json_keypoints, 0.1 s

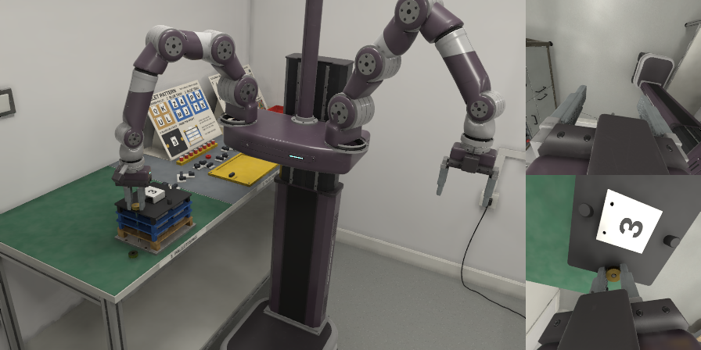R 405 -331 143, 0 0 -100, -48 88 0, 25. L 174 528 324, 0 0 -100, 0 -100 0, 94. Base. Camera 1266 546 817, -80 -42 -43, -48 88 4
{"right": {"points": [404.7, -331.5, 262.7, 415.4, -351.3, 142.7, 393.6, -311.5, 142.7]}, "left": {"points": [174.0, 528.6, 443.6, 173.9, 471.5, 323.6, 173.9, 585.5, 323.5]}, "base": [0.0, 0.0, 0.000]}

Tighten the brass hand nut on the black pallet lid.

{"right": {"points": [405.1, -331.6, 263.1, 409.3, -340.5, 143.1, 400.3, -322.6, 143.1]}, "left": {"points": [174.1, 528.7, 443.5, 174.1, 471.5, 323.6, 174.1, 585.5, 323.4]}, "base": [0.2, 0.0, 0.000]}
